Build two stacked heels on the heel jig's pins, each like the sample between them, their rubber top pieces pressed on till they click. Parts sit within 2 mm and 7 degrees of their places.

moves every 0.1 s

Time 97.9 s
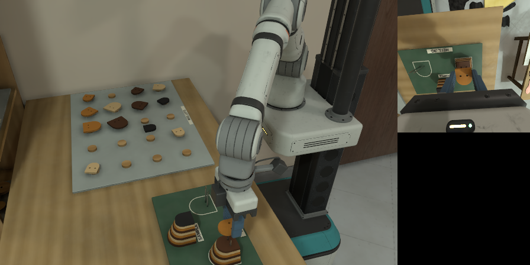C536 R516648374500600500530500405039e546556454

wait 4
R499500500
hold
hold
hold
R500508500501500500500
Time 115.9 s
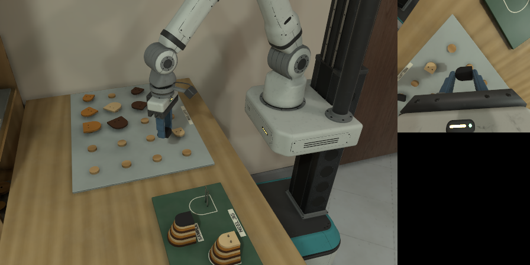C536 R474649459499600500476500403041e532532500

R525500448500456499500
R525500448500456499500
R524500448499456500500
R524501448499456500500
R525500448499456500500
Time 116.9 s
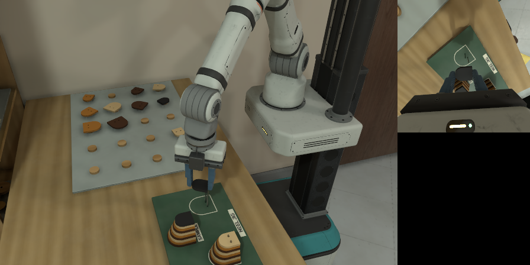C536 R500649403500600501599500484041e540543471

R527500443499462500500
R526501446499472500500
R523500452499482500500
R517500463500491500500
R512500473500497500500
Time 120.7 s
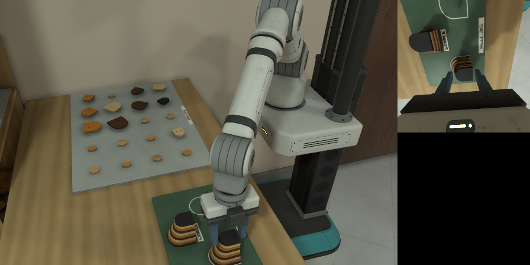C536 R514658373501600500595499530053e543561452

hold
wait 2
R500487500
R498475503
R489471516
R479477533501500500521
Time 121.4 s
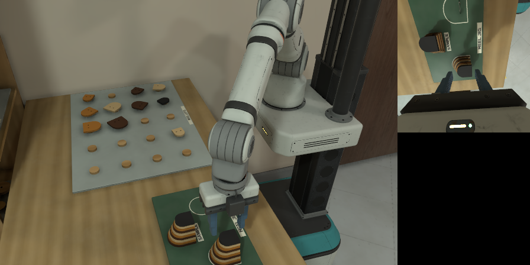C536 R512649376501600500595499530053e543556455

R470487545500499500500
R465496552500498500500
R464501554500496500500
R464502554501495500500
R464502554501495501500
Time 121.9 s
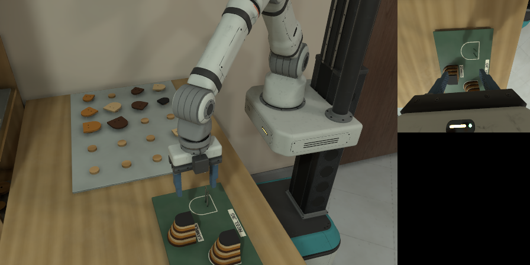C536 R494647403501600500594499535074e537544471

R464502554500494501500
R464502555500493500500
R463502555501493500500
R463502554501494501500
R464502554500494501500
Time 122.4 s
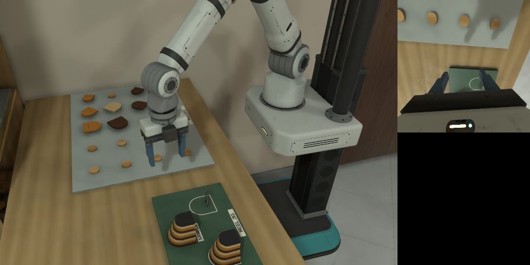C536 R475648432501600500589499546074e530539486

R464502555500494501500
R464502555501493500500
R464502554501493500500
R464502554500494501500
R464502554500494501500
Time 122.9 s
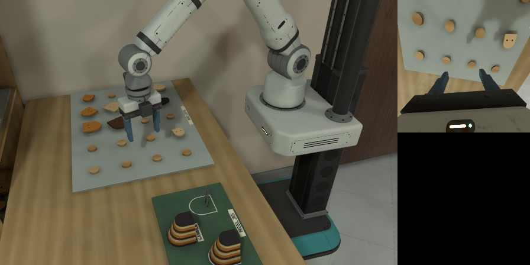C536 R455649461501600499583500556074e521538499

R464503554501493501500
R464504554501493501500
R464505555501494500500
R464508554500495500500
R465513552500496501500
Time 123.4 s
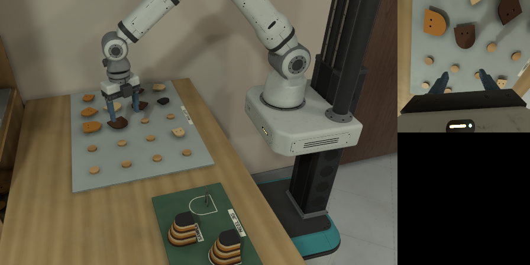C536 R436652490501600500576500565074e510543511

R470519546501497501500
R476523537
R484524523
R492521512
R498512504
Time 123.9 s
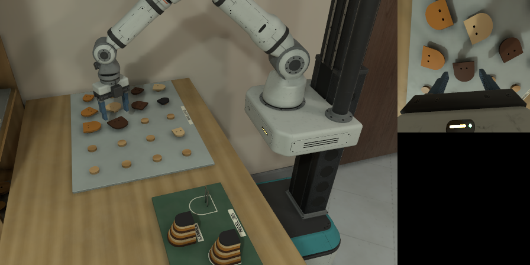C536 R425663507501600500574499568074e499552517

hold
hold
hold
hold
R500507500
R500514500
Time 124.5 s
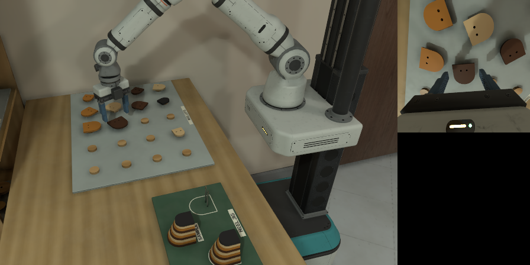C536 R425665507500600500574500567074e499552517

R500515500
R500510500
R501505500
R500502500
hold
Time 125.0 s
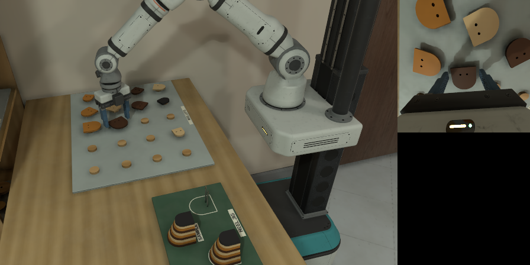C536 R425670507500600500574500567074e497555517

R500500500499500500475
hold
R500499500500500500500
R500499500
hold
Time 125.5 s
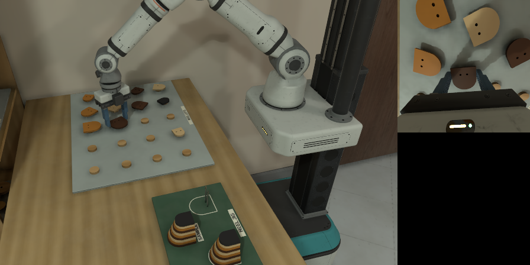C536 R425670507500600500574500568060e497555517

hold
hold
hold
R501486499
R503470497
R510458488500504500500
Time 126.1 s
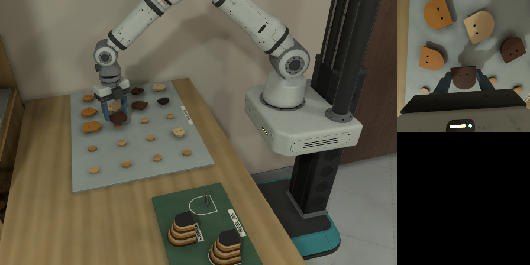C536 R426662506500600500574500567060e499552517

R518455478500509500500
R527460466500518500500
R535469457500527499500
R540480451500533499500
R542487449500536499500
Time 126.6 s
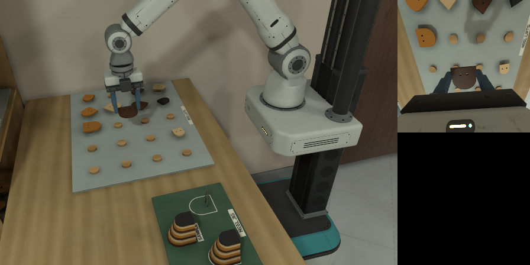C536 R443645485500600501596500528060e516539510

R543493448499537499500
R542496448499537499500
R542498448499537499500
R543500448500537499500
R543500447500537500500
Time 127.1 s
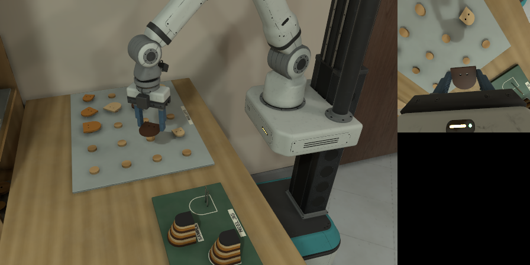C536 R466644457500600501592500461060e528534500

R542500447499537500500
R542500448499538499500
R543501448499537499500
R543501447499535499500
R542500448499531499500
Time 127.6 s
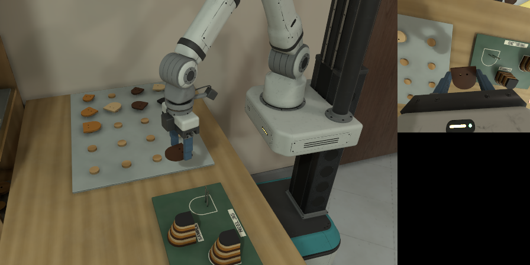C536 R488644430500600500548500412060e538534489

R539500453500523499500
R534501458500515500500
R526500467499507500500
R518500477
R509500488
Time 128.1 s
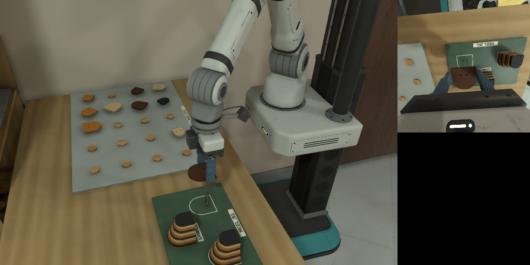C536 R503644412500600500531500405060e543536479

R503500496500501500500
hold
hold
hold
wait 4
R500513500
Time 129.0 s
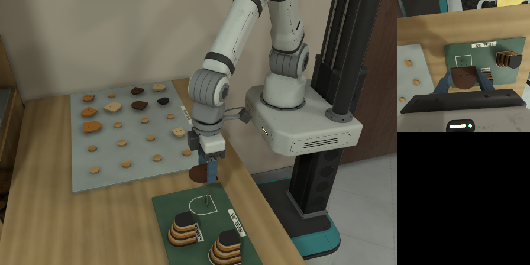C536 R503644412500600500530500404060e543537479

R500525500
R500529500
R501524501
R501517501
R500512500
